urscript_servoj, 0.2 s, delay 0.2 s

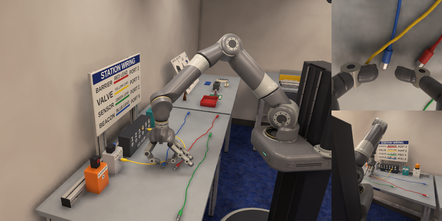R joints 35 41 48 101 -46 62 -164, 608 38 27, -2 11 -99, -99 16 4, 23, tips 0 -24 158, 30 124 157, 0 22 160, -30 125 157. Torso joints 695. Base. Camera 694 1020 699, -9 -92 -39, -100 10 1
servoj([0.6022, 0.7190, 0.8314, 1.7600, -0.7988, 1.0855, -2.8539])
rq_move(217)
set_thumb([0.000, -0.024, 0.158])
set_index([0.030, 0.124, 0.157])
set_middle([0.000, 0.022, 0.160])
set_ring([-0.030, 0.125, 0.157])
set_torso([0.695])
set_base([0.000, 0.000, 0.0000])

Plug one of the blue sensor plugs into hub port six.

servoj([0.5836, 0.7560, 0.8056, 1.7698, -0.8163, 1.0311, -2.8172])
rq_move(216)
set_ring([-0.030, 0.124, 0.157])
set_base([0.000, 0.000, -0.0001])
